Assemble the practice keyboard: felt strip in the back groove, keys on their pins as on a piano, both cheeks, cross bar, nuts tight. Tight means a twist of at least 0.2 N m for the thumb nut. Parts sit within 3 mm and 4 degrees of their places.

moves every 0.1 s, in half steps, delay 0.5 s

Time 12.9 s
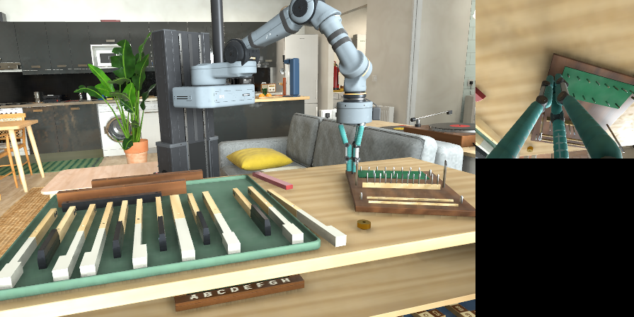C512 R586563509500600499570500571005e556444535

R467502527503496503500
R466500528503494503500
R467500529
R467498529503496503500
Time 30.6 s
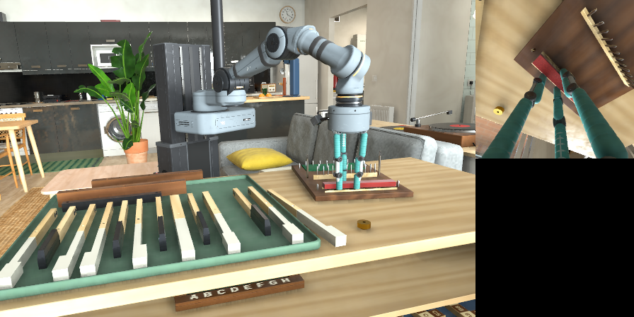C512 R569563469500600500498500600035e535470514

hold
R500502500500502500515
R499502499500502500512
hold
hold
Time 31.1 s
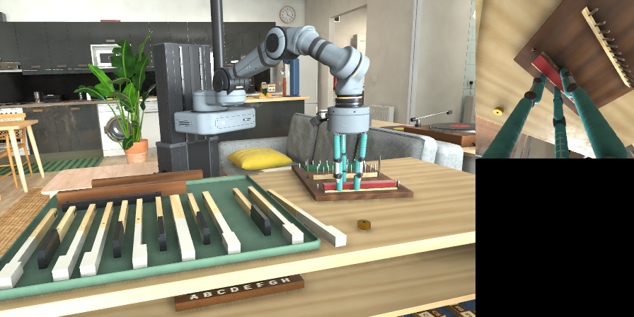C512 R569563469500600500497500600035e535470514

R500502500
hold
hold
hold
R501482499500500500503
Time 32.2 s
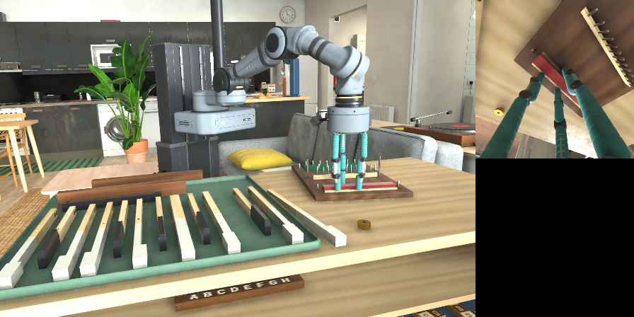C512 R569561469500600500498500600049e535469514

R472482495500538500500
R473484497500538500500
R472482498500538500500
R472484501501538501500
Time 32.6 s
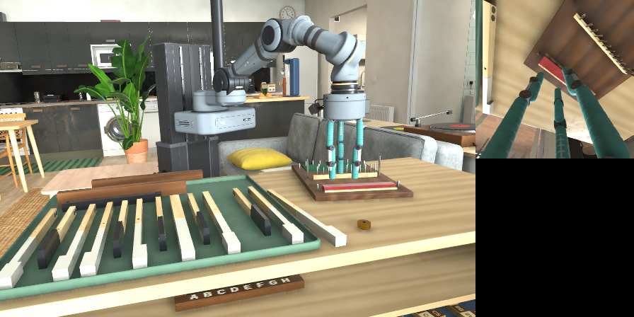C512 R564554468500600500518500598045e531463515

R469486501501538501500
R469492498500538500500
R472496495500538500500
R473496494500538500500
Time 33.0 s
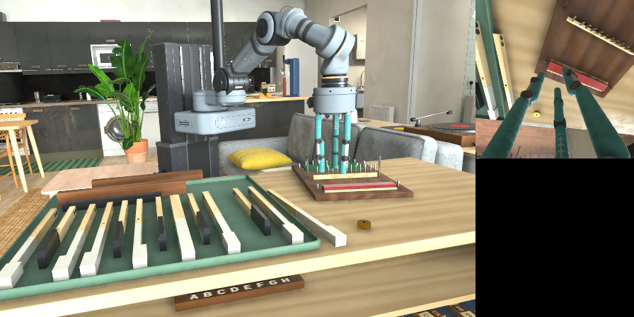C512 R558550468500600500546500589045e527458516

R473498494501538501500
R474498495501538501500
R473498494500538500500
R471498493500538500500
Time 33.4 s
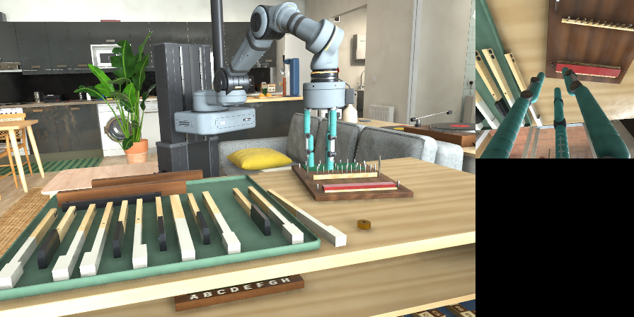C512 R552547468500600500570500572044e524454516

R471498490500538500500
R471500490500536500500
R471500493500536500500
R473498494499538501500
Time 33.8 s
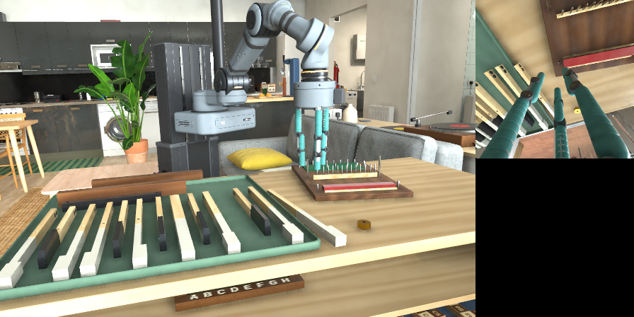C512 R547547466500600500586500551044e522454516

R474496492499538501500
R474496492501538501500
R474496492501538501500
R471498490500538500500
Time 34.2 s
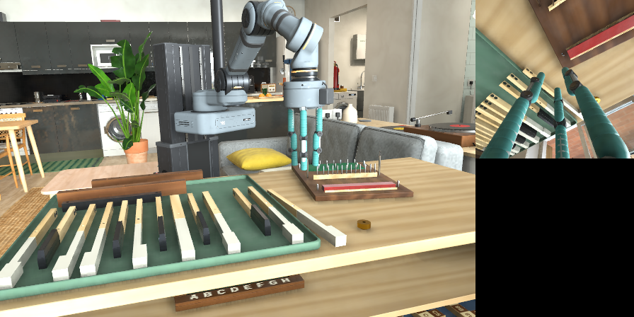C512 R539546465501600500598499522045e517452515

R470498491500538500500
R470496491500538500500
R473496491500536500500
R476498491500534500500
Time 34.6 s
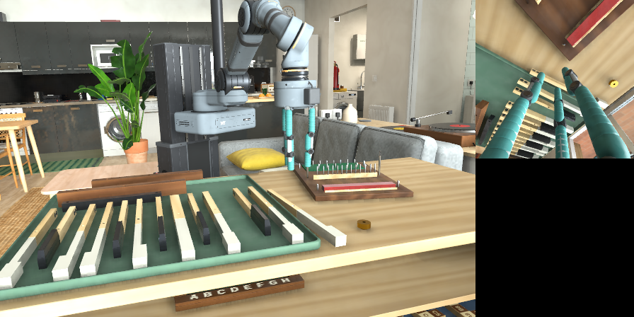C512 R534546463500600500600500496045e515452515

R477498492500530500500
R483498495499524501500
R487500496499516501500
R496500499
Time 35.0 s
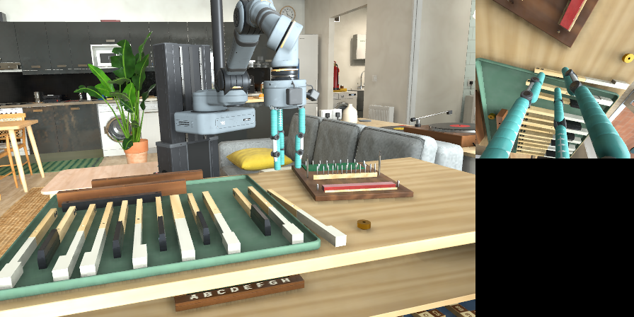C512 R528545461500600500594500467045e512451514

R499500499500502500500
hold
hold
R491502497500508500500
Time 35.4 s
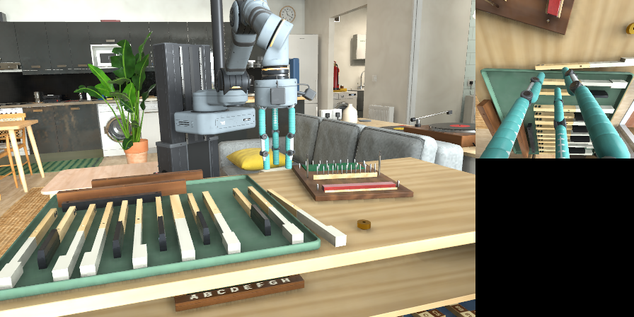C512 R523545460500600500584500445045e510451514

R483502495500518500500e494510497
R474502492500528500500
R470502491500536500500
R468502490500538500500
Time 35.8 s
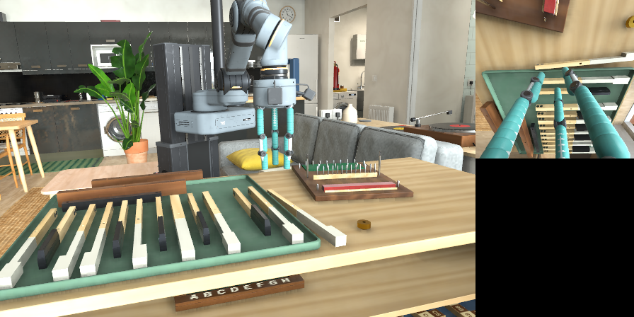C512 R522545460500600500582500443044e509451514

R468504490500538500500
R468504490500538500500
R468504490500536500500
R468504490500536500500
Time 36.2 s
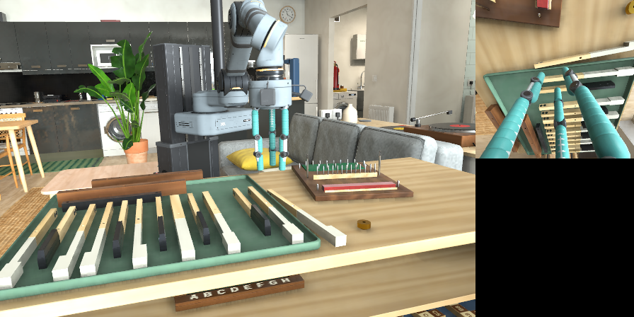C512 R518545458500600500572500431044e507453513

R467504491500538500500
R467504491500538500500
R467504491500538500500
R468504490501538501500
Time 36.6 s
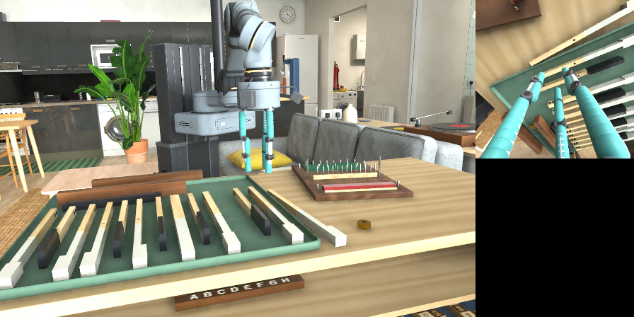C512 R511546456501600500549500413044e503454512

R467504488500538503500
R467504488499536501500
R467506491500536500500
R469506493500538500500
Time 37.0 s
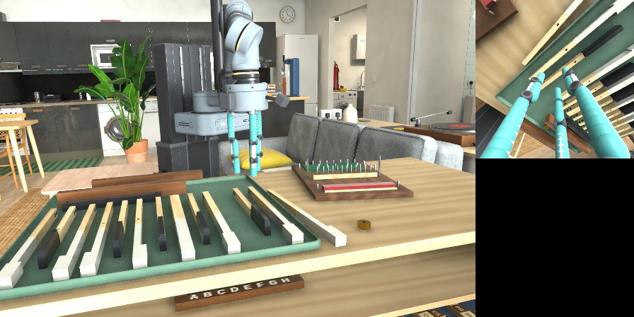C512 R504547454501600500522500402044e500455510

R467506491500538500500
R469504493500538500500
R467502491500538500500
R467504488499538501500
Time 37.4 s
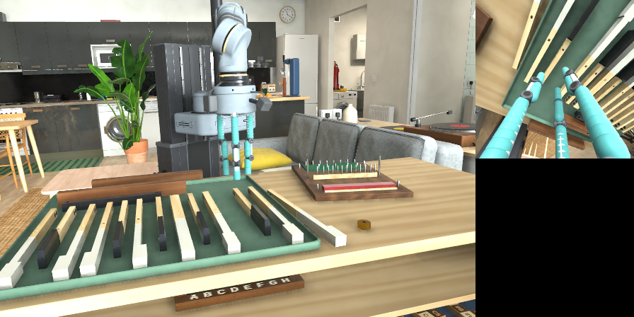C512 R497548452500600500493500400044e496457508

R467508488499536501500
R467508488500536500500
R465508484500538500500
R465508484500538500500
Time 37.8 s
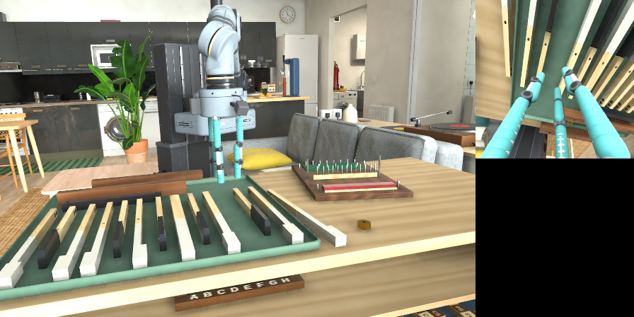C512 R491549451500600501468501405044e493459507

R468510484500536500500
R468510484500538500500
R470512486499538501500
R470514486499538501500
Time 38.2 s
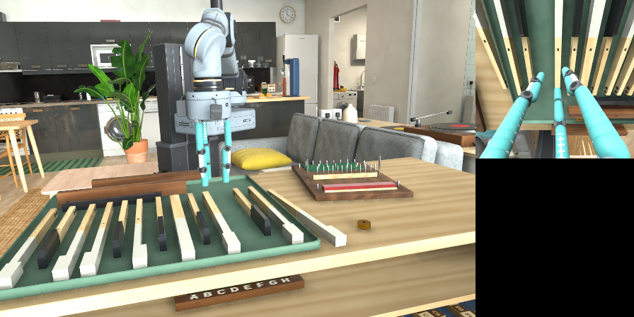C512 R482550448500600500439500421045e487462504

R471512484499536499500
R471510484499534499500
R471508487500530500500
R480506489500522500500
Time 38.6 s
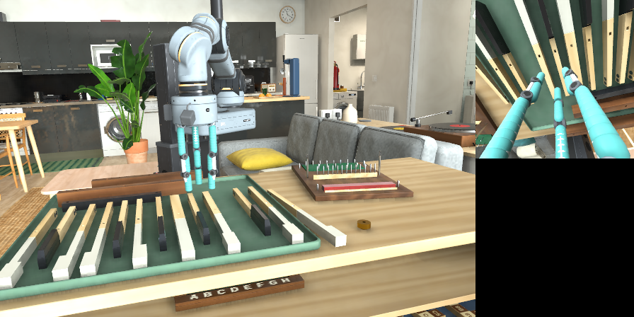C512 R476552445500600501421501438044e484466502

R484504493499516501500
R491502497
R499500499500502500500
hold
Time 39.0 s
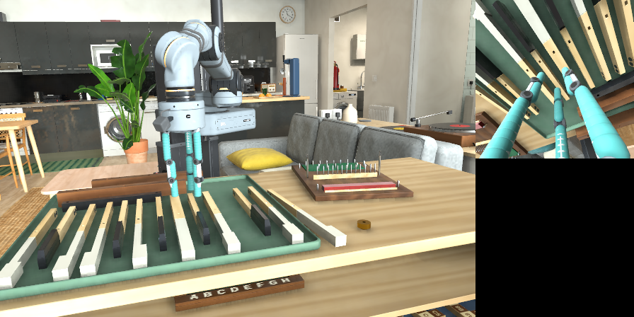C512 R468555442501600500406501465045e478471498

R500500500
hold
hold
R500506500
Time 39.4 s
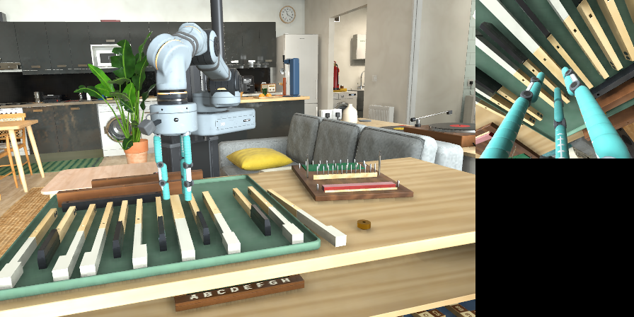C512 R466555441500600500403500475044e477472498

R497514500
R497522500
R497526500
R499524501
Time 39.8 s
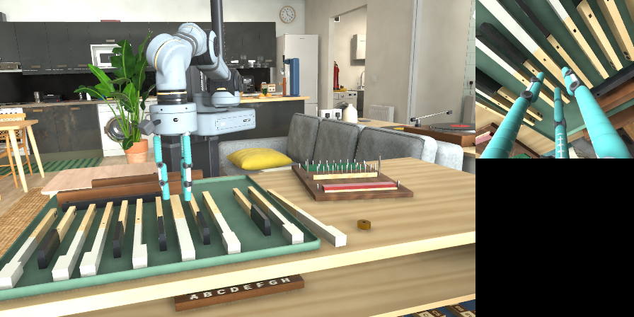C512 R466555441500600500403500475044e477472498

R500520500
R500516500
R500512500
hold
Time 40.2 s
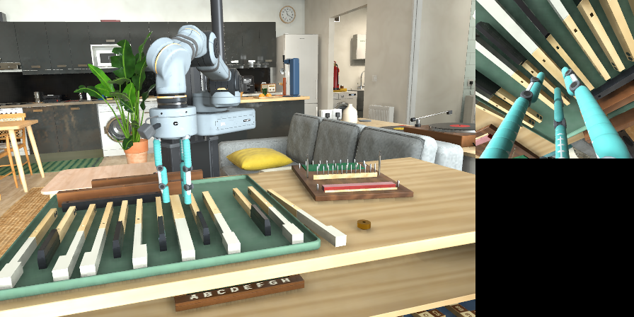C512 R465558441500600500403500475044e476474497

hold
R500500500
hold
hold
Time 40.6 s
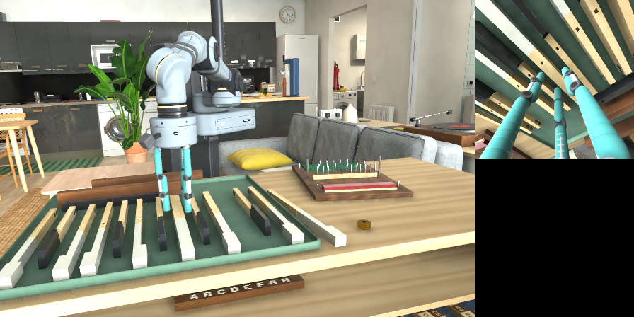C512 R465563441500600500403500475045e476476497

R500500500500500500481
hold
hold
hold
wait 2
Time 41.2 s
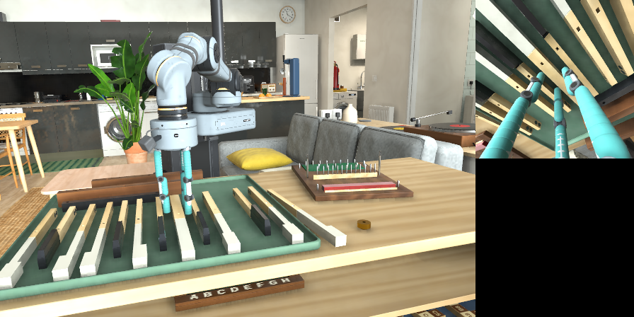C512 R465564441500600500403500475045e477477497

hold
hold
hold
hold
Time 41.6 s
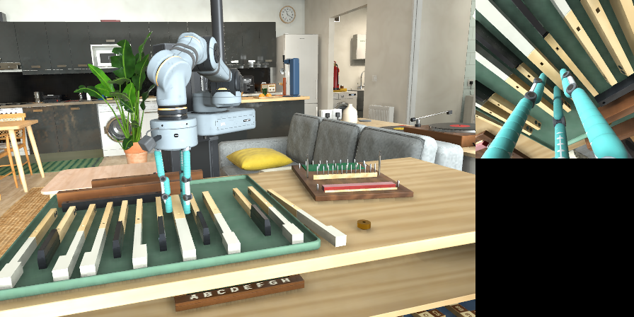C512 R465564441500600500403500475034e477477497

R501488499
R501476499
R501466499
R503462503500498500500
R512466511500486500500
R522474520501474501500
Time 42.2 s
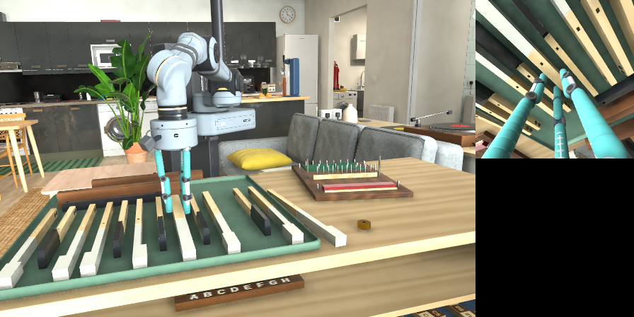C512 R465563441500600500403500475033e477476497

R533478526501466501500
R538480530500464500500
R538482533500464500500
R538482533500462500500
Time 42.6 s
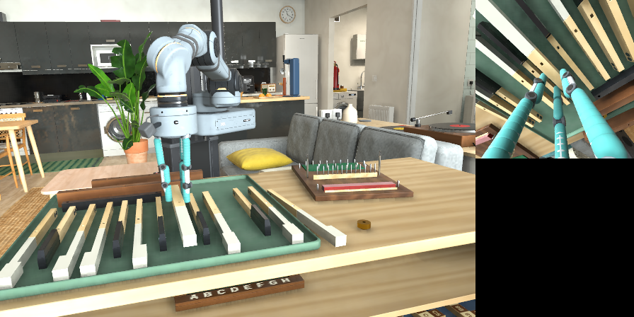C512 R466555441500600500404500471033e477471499

R538482533501462501500
R538484533501462501500
R536486528500462500500
R536488526501462499500
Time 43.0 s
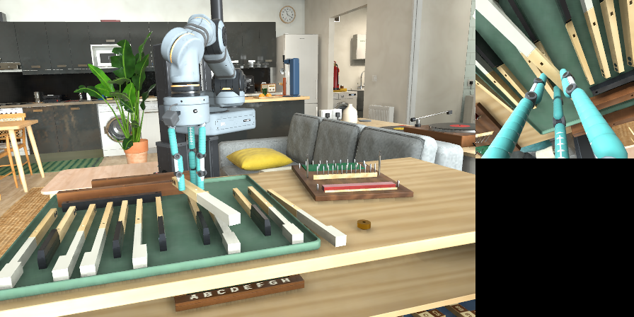C512 R473551447500600499414500449033e482465503

R533492523503464500500
R533494520501464501500
R535494519500462500500
R535492521500462500500
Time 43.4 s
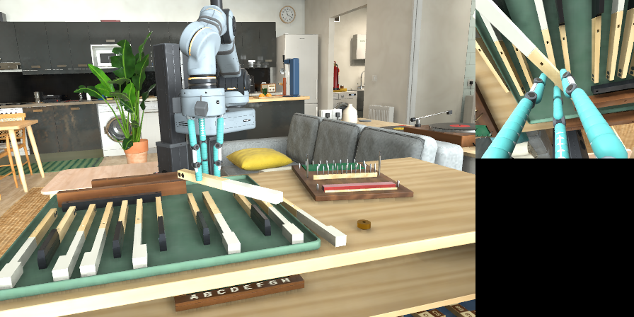C512 R482548454500600499432499426033e489458509

R536492520501462499500
R536492517501464499500
R536494517501464499500
R536496520500462500500
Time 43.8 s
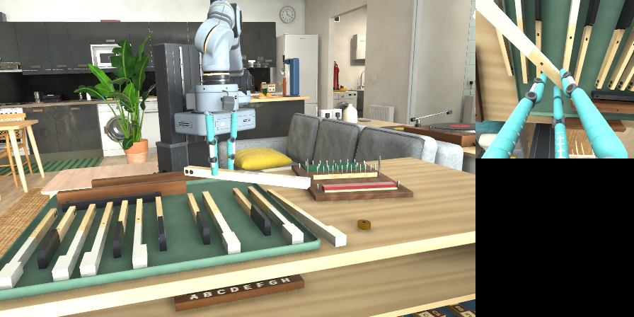C512 R489546458499600499456499410033e494454514

R536494520500462500500
R536492520500464500500
R536494520500464500500
R535494519500462500500
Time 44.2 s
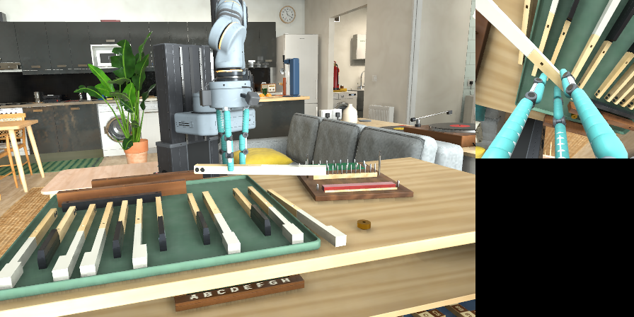C512 R498544462500600500487500401033e499450518

R536492520501462499500
R538494521501462499500
R535494519500462500500
R535496519500464500500
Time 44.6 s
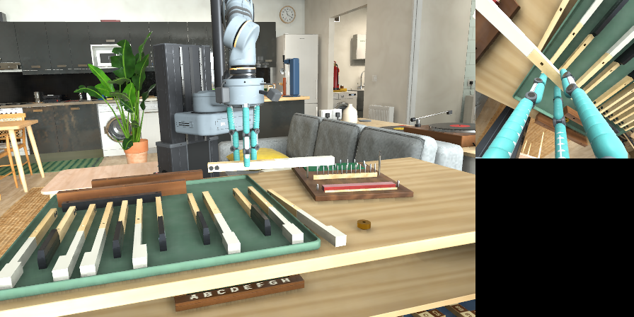C512 R506543467500600499516499401033e504447522

R536496517500464500500
R536494517500462500500
R535492519500462500500
R535492519501464499500
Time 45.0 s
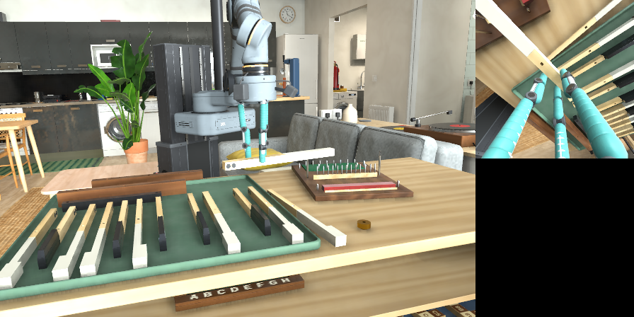C512 R514542471500600500544499410033e508445525

R536494517501462499500
R537494516500462500500
R542494517500464500500
R546496518500464500500
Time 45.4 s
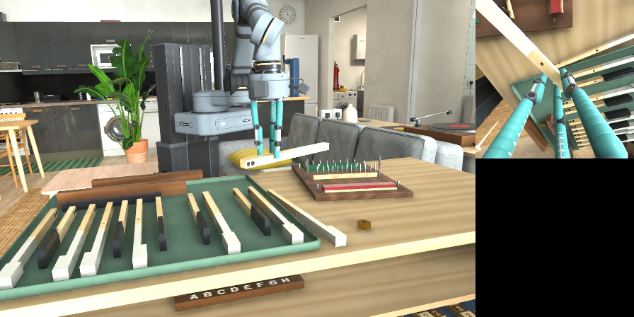C512 R521541474500600499565499424033e511443527

R552500518500462500500
R553500519501462499500
R553500522501462499500
R552500521500462500500
